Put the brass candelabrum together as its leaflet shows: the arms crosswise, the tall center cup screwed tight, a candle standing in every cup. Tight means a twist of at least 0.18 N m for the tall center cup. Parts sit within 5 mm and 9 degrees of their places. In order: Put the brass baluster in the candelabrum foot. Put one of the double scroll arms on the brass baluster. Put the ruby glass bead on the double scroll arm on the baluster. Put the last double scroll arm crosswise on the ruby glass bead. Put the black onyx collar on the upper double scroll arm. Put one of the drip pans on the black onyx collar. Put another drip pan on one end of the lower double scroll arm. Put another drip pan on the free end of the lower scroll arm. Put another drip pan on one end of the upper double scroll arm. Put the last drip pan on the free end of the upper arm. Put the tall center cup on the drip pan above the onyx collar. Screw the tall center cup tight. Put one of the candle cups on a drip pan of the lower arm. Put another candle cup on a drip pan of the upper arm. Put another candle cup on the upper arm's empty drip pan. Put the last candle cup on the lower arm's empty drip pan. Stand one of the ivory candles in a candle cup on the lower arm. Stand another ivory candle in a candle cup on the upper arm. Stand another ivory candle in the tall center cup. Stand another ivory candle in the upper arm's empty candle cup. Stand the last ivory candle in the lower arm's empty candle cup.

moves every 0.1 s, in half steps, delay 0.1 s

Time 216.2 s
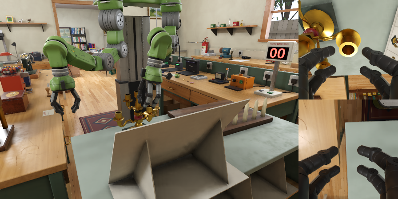C520 R412573430500600501589500546029t518477647i518522647m482522647r482478647e437533500 L499564427478597488541498409042t518529646i518471647m482471647r482529647e525514511

L594488554502496501500
L600504559503496499500
L601510562503498499500
L601510562503498499500
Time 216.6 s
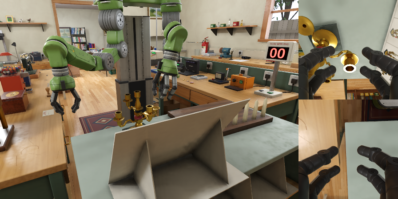C520 R412573430500600501589500546029t518477647i518522647m482522647r482478647e437533500 L517560437478597487543498410042t518529646i518471647m482471647r482529647e533518521

L601510562503496499500
L601510562
L598514562503498499500
L601516562503496499500
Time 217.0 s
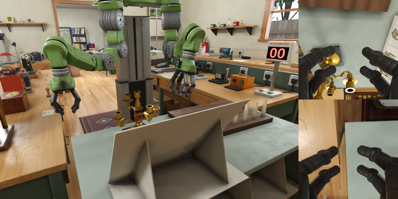C520 R412573430500600501589499546029t518477647i518522647m482522647r482478647e437533500 L538562450478597487545498411042t518529646i518471647m482471647r482529647e541522532

L602518560
L603518558500496500500
L600518559
L599520560503496499500
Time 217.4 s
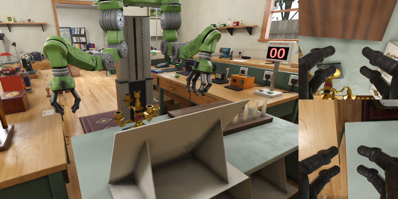C520 R412573430500600501589500546029t518477647i518522647m482522647r482478647e437533500 L559565462478597487547499412042t518529646i518471647m482471647r482529647e548525541

L599524560
L598528559501498498500
L597530557501496498500
L595532555
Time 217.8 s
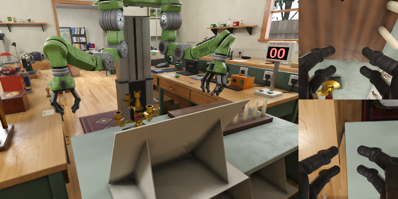C520 R412573430500600501589500546029t518477647i518522647m482522647r482478647e437533500 L580569474479597487549500413042t518529646i518471647m482471647r482529647e554527546

L597536554500496500500
L595540555
L595542555501496498500
L595540555
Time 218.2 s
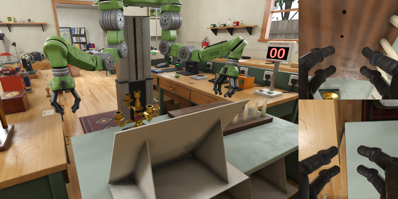C520 R412573430500600501589500546029t518477647i518522647m482522647r482478647e437533500 L601577485478597487551500414042t518529646i518471647m482471647r482529647e561530549

L595538555499496497500
L594538554499496497500
L591538555501496498500
L580532550501496498500
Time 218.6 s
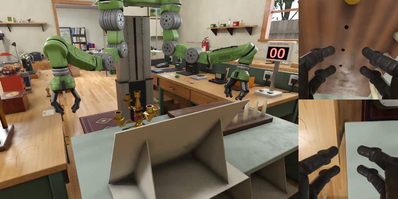C520 R412573430500600501589500546029t518477647i518522647m482522647r482478647e437533500 L621585497478597487553500415042t518529646i518471647m482471647r482529647e572532550

L562524537
L537514520
L514506507
hold
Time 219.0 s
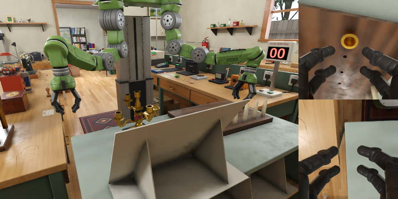C520 R413573430500600501589500546029t518477647i518522647m482522647r482478647e437533500 L635590504478597487555501416042t518529646i518471647m482471647r482529647e580532551

hold
hold
hold
hold
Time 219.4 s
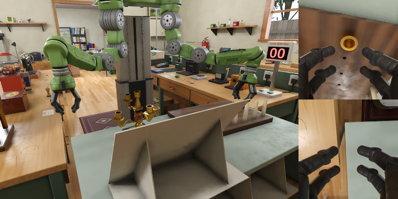C520 R412573430500600501589500546029t518477647i518522647m482522647r482478647e437533500 L635590505479597487555501416042t518529646i518471647m482471647r482529647e580532551

L500500500
L498500499
hold
hold
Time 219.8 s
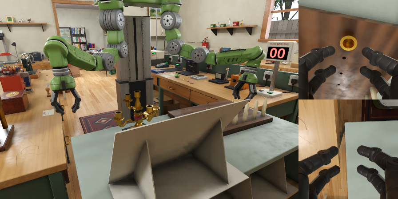C520 R413573430500600501589500546029t518477647i518522647m482522647r482478647e437533500 L635590504479597487555500416042t518529646i518471647m482471647r482529647e580532551

hold
L501520503
L501538503
L502544501
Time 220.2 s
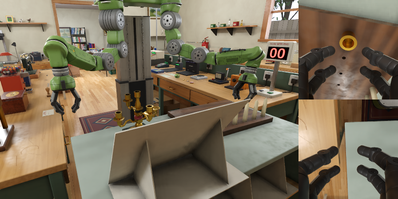C520 R412573430500600501589500546029t518477647i518522647m482522647r482478647e437533500 L635591504479597487555501416042t518529646i518471647m482471647r482529647e580533551

L502538501
L502522501
hold
hold
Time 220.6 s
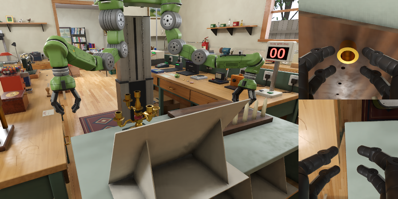C520 R413573430500600501589500546029t518477647i518522647m482522647r482478647e437533500 L635599504479597487555501416042t518529646i518471647m482471647r482529647e581535550

Lt500498500i500503500m500503500r500497500
Lt500493500i500509500m500508500r500492500
Lt500489500i500512500m500512500r500488500
Lt500489500i500511500m500511500r500489500
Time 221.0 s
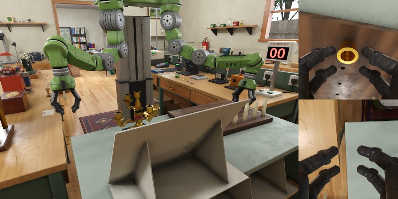C520 R412573430500600501589500546029t518477647i518522647m482522647r482478647e437533500 L635599504479597487555500416037t518527646i518474647m482474647r482526647e581535550

Lt500498500i500505499m500505499r500495499
L499502502t500495498i500511496m500508497r500492497
Lt500491495i500517492m500512494r500488494
Li500516494
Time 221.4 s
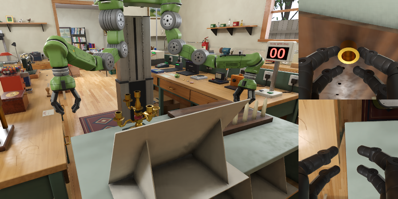C520 R412573430500600501589500546029t518477647i518522647m482522647r482478647e437533500 L635599504479597487555500416025t518521647i518480647m482484646r482516646e581535550

Lt500487496i500517494m500509497r500491497
hold
L499498502
L499482502
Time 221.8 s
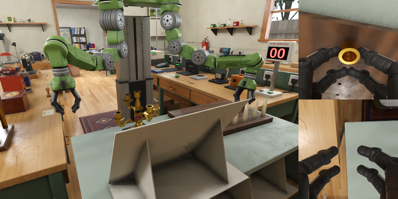C520 R412573430500600501589500546029t518477647i518522647m482522647r482478647e437533500 L635599504479597487555501416023t518520646i518481646m482494642r482507642e581535550

L499466502
L499458502
L498464503
L498480503
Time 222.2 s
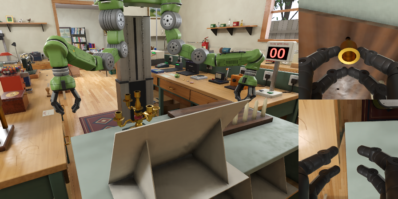C520 R412573430500600501589500546029t518477647i518522647m482522647r482478647e437533500 L635593504480597487555500416023t518520646i518481646m482494642r482506642e580533551

L499494502
hold
hold
L476496493
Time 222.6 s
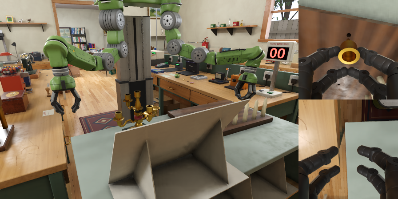C520 R412573430500600501589500546029t518477647i518522647m482522647r482478647e437533500 L635590504479597487555500416023t518520646i518481646m482494642r482506642e580532551

L447490486
L419486476
L400482468
L392480463
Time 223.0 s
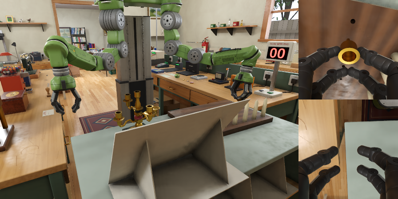C520 R413573430500600501589500546029t518477647i518522647m482522647r482478647e437533500 L625588501480597487555500416023t518520646i518481646m482494642r482506642e573534552

L389480463
L391482464499500502500
L391484464
L391482464
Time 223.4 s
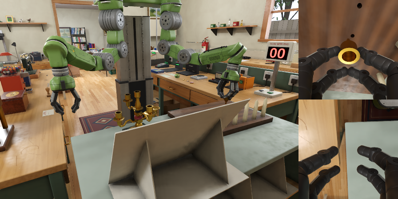C520 R412573430500600501589500546029t518477647i518522647m482522647r482478647e437533500 L602583493481597487555499417023t518520646i518481646m482494642r482506642e558535554

L391478464
L391478464
L393482466
L391484464499502502500
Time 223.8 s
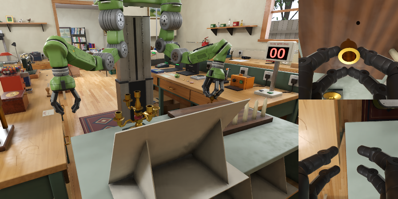C520 R412573430500600501589500546029t518477647i518522647m482522647r482478647e437533500 L579579485481597486555499417023t518520646i518481646m482494642r482506642e548534557

L391484464
L391482464
L391480464
L390480466
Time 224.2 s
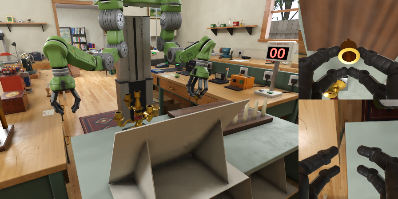C520 R412573430500600501589500546029t518477647i518522647m482522647r482478647e437533500 L556574478481597486554499416023t518520646i518481646m482494642r482506642e542532557

L389478468
L390480469
L393482468
L393482468
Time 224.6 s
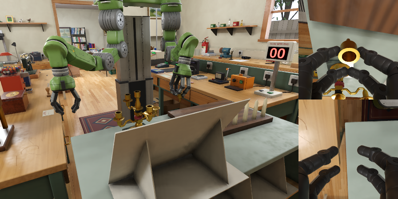C520 R412573430500600501589500546029t518477647i518522647m482522647r482478647e437533500 L533570470481597486554499416023t518520646i518481646m482494642r482506642e537530553

L393480468
L402488470
L416502474
L447522486
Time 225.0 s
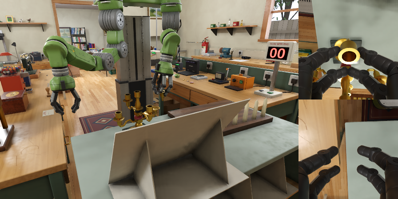C520 R412573430500600501589500546029t518477647i518522647m482522647r482478647e437533500 L510566463481597487554499416023t518520646i518481646m482494642r482506642e532527546

L477536494
L496528499
hold
L502502504
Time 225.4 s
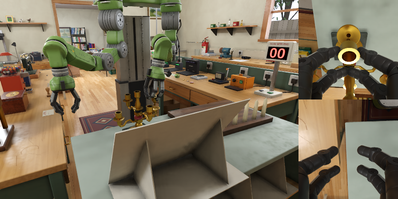C520 R412573430500600501589500546029t518477647i518522647m482522647r482478647e437533500 L503572460480597487554500416023t518520646i518481646m482494642r482506642e529528543

hold
hold
hold
L501514503497502501500t500487495i500516495
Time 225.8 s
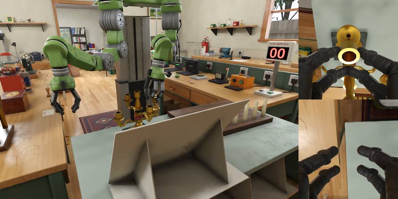C520 R412573430500600501589500546029t518477647i518522647m482522647r482478647e437533500 L503572461480597486554499416023t518520646i518481646m482494642r482506642e529529543

L502528504
L502532504498500499500
L501526503
L501516503
